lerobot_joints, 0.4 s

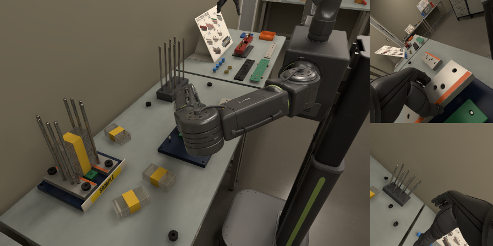R joints 6 122 18 116 110 -65 35, 435 -322 396, 0 0 -100, 100 0 0, 81, tips 13 -10 103, 18 89 104, 3 89 105, -11 90 102, -24 88 86. L joints 83 59 -102 121 100 -45 -42, 388 119 71, 3 0 -100, 6 100 0, 45, tips 13 -12 105, 17 -70 105, 4 -70 105, -11 -70 102, -23 -67 91. Torso joints 752. Base. Camera 103 882 691, 33 -72 -61, -91 -42 1
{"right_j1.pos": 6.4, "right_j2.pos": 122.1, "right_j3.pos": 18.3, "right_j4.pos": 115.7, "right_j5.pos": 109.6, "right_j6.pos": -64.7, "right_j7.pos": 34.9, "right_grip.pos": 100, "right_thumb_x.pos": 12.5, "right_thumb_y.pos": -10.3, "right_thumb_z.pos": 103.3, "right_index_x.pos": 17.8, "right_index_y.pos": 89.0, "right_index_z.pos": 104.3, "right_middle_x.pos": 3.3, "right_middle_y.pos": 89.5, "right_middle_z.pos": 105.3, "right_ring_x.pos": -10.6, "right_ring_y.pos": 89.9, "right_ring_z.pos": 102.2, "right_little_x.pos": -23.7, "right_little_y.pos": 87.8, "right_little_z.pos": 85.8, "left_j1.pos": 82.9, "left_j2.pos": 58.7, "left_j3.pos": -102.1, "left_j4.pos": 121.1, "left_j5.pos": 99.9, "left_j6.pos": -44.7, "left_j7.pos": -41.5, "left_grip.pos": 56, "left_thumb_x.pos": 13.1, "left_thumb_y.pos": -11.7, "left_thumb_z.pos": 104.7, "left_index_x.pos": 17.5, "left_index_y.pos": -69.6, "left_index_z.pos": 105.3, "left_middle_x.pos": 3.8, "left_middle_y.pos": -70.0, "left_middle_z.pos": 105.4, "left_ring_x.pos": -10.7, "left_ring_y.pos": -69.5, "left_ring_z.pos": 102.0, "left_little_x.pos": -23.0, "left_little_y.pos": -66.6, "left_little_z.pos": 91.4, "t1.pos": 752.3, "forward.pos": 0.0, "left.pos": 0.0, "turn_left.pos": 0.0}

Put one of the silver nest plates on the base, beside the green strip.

{"right_j1.pos": 6.5, "right_j2.pos": 122.0, "right_j3.pos": 18.3, "right_j4.pos": 115.8, "right_j5.pos": 109.5, "right_j6.pos": -64.7, "right_j7.pos": 35.0, "right_grip.pos": 100, "right_thumb_x.pos": 12.5, "right_thumb_y.pos": -10.3, "right_thumb_z.pos": 103.3, "right_index_x.pos": 17.8, "right_index_y.pos": 89.0, "right_index_z.pos": 104.3, "right_middle_x.pos": 3.3, "right_middle_y.pos": 89.5, "right_middle_z.pos": 105.3, "right_ring_x.pos": -10.6, "right_ring_y.pos": 89.9, "right_ring_z.pos": 102.2, "right_little_x.pos": -23.7, "right_little_y.pos": 87.8, "right_little_z.pos": 85.8, "left_j1.pos": 82.3, "left_j2.pos": 59.1, "left_j3.pos": -102.4, "left_j4.pos": 121.8, "left_j5.pos": 98.0, "left_j6.pos": -43.2, "left_j7.pos": -40.7, "left_grip.pos": 38, "left_thumb_x.pos": 15.0, "left_thumb_y.pos": -48.7, "left_thumb_z.pos": 91.7, "left_index_x.pos": 17.1, "left_index_y.pos": -48.2, "left_index_z.pos": 101.4, "left_middle_x.pos": 4.7, "left_middle_y.pos": -55.1, "left_middle_z.pos": 101.5, "left_ring_x.pos": -10.1, "left_ring_y.pos": -64.6, "left_ring_z.pos": 101.2, "left_little_x.pos": -23.0, "left_little_y.pos": -65.2, "left_little_z.pos": 91.4, "t1.pos": 752.5, "forward.pos": 0.0, "left.pos": -0.1, "turn_left.pos": 0.0}
